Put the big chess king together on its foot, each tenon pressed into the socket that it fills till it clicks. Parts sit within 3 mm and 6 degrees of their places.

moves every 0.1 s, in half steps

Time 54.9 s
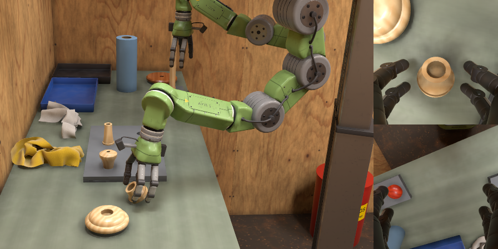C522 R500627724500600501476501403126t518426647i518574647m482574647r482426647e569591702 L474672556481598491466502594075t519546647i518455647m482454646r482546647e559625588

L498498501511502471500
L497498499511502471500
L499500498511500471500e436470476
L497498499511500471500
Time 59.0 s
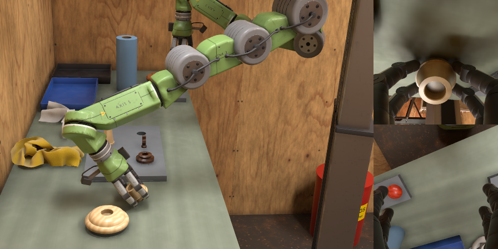C522 R500627724500600501476501403126t518426647i518574647m482574647r482426647e569591702 L474675556554582518469500595042t519529646i518471646m482471646r482530646e505590569

L503490503e506518504
L505486502e504514505
L507486501
L507488501
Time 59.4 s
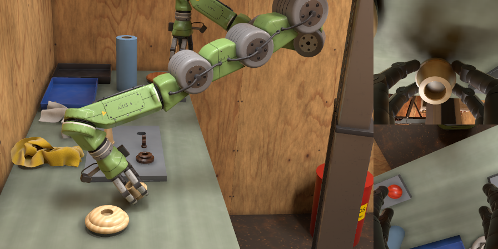C522 R500627724500600501476501403126t518426647i518574647m482574647r482426647e569591702 L474673556554582517469500595042t519529646i518471646m482471646r482530646e507593569

hold
hold
hold
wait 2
L506496504
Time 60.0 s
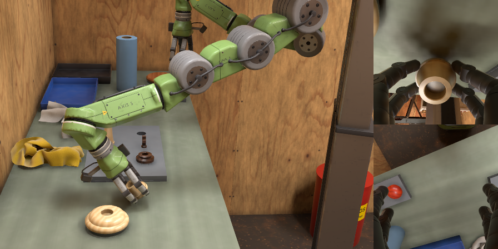C522 R500627724500600501476501403126t518426647i518574647m482574647r482426647e569591702 L474673556554582518469500595042t519529646i518471646m482471646r482530646e507593569

hold
hold
hold
L504492500
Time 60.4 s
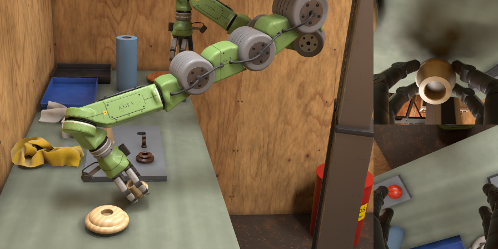C522 R500627724500600501476501403126t518426647i518574647m482574647r482426647e569591702 L474672556554582518469500595042t519529646i518471646m482471646r482530646e508593570

L503486501
L503480501499498503500
L503476503497498508500
L505472498494498511500
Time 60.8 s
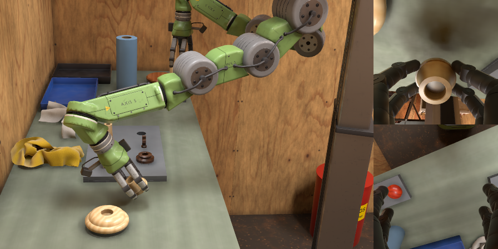C522 R500627724500600501476501403126t518426647i518574647m482574647r482426647e569591702 L474670556552584517468500595042t519529646i518471646m482471646r482530646e510593570

L504466494495498513500
L498464486494498516500
L495466478493498519500
L489468472491498519500
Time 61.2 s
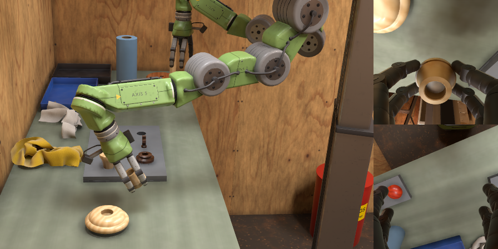C522 R500627724500600501476501403126t518426647i518574647m482574647r482426647e569591702 L473663553541590514467501594042t519529646i518471646m482471646r482530646e518595572

L486468465490498522500t500493498i500509499r500489497
L484472461489496525500
L484478459489496525500
L482484455489498525500
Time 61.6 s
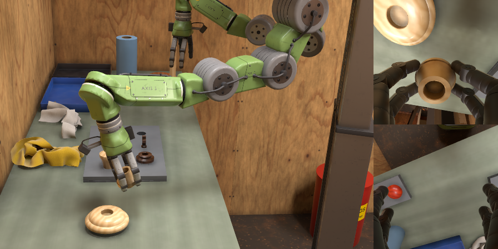C522 R500627724500600501476501403126t518426647i518574647m482574647r482426647e569591702 L469658544526596508464502593042t519528646i518471647m482470646r482529646e523598571

L479488454489498525500
L481494454489496525500
L479496454489496525500
L480500456491498524500
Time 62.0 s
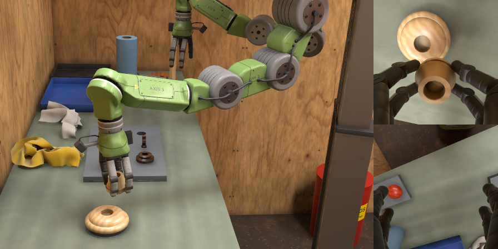C522 R500627724500600501476501403126t518426647i518574647m482574647r482426647e569591702 L463657533506600500461503592042t519528646i518471647m482470646r482529646e526602569

L483506462490498522500
L483512468492498517500
L486514473
L492518482498500505500
